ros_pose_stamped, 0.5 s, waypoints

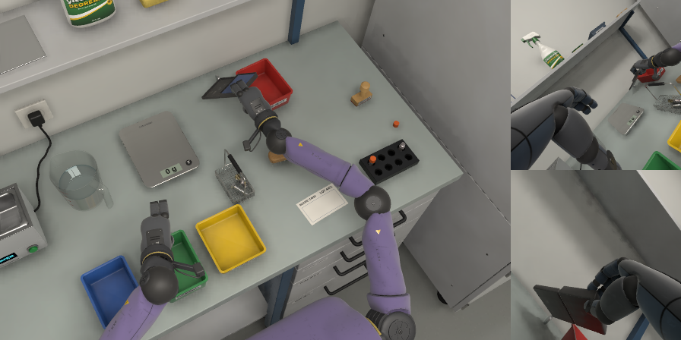R 907 -217 133, 82 -11 -56, 57 14 81, 10, tips 17 29 105, 26 54 106, 7 54 106. L 582 151 254, 43 -13 -89, -85 26 -45, 83, tips 16 11 104, 26 -92 107, 7 -92 107. Camera 78 245 1393, 41 -26 -87, -48 -87 4
right_pose: {position: {x: 0.9069, y: -0.2168, z: 0.1329}, orientation: {x: 0.599, y: 0.651, z: 0.269, w: 0.382}}
right_gripper: {position: 0.0099}
right_thumb: {thumb_x: 0.0174, thumb_y: 0.0285, thumb_z: 0.1052}
right_index: {index_x: 0.0263, index_y: 0.0540, index_z: 0.1064}
right_middle: {middle_x: 0.0072, middle_y: 0.0541, middle_z: 0.1064}
left_pose: {position: {x: 0.5818, y: 0.1507, z: 0.2541}, orientation: {x: -0.578, y: 0.782, z: -0.186, w: 0.137}}
left_gripper: {position: 0.0826}
left_thumb: {thumb_x: 0.0165, thumb_y: 0.0110, thumb_z: 0.1041}
left_index: {index_x: 0.0263, index_y: -0.0922, index_z: 0.1068}
left_middle: {middle_x: 0.0072, middle_y: -0.0922, middle_z: 0.1068}

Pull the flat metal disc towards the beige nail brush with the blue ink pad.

right_pose: {position: {x: 0.8619, y: -0.2165, z: 0.1607}, orientation: {x: 0.599, y: 0.652, z: 0.268, w: 0.380}}
right_gripper: {position: 0.0000}
right_thumb: {thumb_x: 0.0184, thumb_y: 0.0525, thumb_z: 0.0952}
right_index: {index_x: 0.0263, index_y: 0.0359, index_z: 0.0976}
right_middle: {middle_x: 0.0072, middle_y: 0.0432, middle_z: 0.1015}
left_pose: {position: {x: 0.5818, y: 0.1508, z: 0.2541}, orientation: {x: -0.579, y: 0.782, z: -0.186, w: 0.137}}
left_thumb: {thumb_x: 0.0165, thumb_y: 0.0111, thumb_z: 0.1045}
left_index: {index_x: 0.0263, index_y: -0.0924, index_z: 0.1067}
left_middle: {middle_x: 0.0072, middle_y: -0.0924, middle_z: 0.1067}
